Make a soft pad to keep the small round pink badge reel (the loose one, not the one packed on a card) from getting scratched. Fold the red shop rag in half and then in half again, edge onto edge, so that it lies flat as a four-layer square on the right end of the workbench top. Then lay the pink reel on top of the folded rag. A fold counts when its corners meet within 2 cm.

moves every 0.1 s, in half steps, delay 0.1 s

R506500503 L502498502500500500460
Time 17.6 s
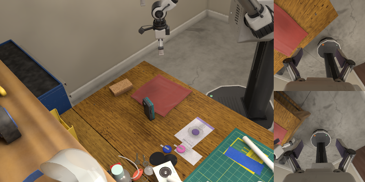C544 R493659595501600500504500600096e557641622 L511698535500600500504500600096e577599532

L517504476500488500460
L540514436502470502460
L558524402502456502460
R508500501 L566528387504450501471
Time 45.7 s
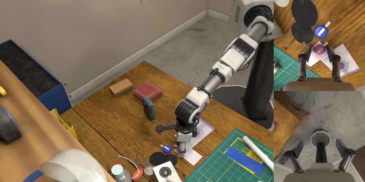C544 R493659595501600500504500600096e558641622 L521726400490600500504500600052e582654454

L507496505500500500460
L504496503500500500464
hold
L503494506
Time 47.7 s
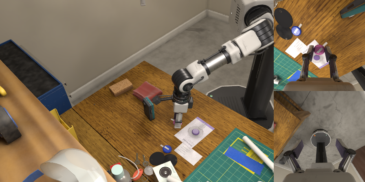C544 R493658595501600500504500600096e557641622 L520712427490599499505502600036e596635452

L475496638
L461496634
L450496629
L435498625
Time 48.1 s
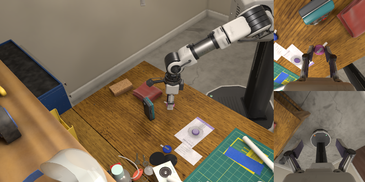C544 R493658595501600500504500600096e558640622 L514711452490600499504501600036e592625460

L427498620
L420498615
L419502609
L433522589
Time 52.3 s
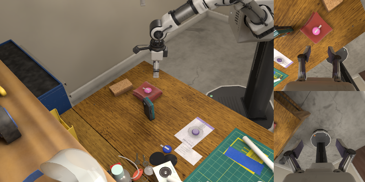C544 R493659595501600500504500600096e558640622 L502696488490600501504500600054e579607491

hold
hold
hold
hold
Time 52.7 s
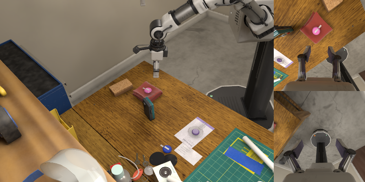C544 R493659595501600500504500600096e558640622 L502696488490600501504500600054e579607491

done
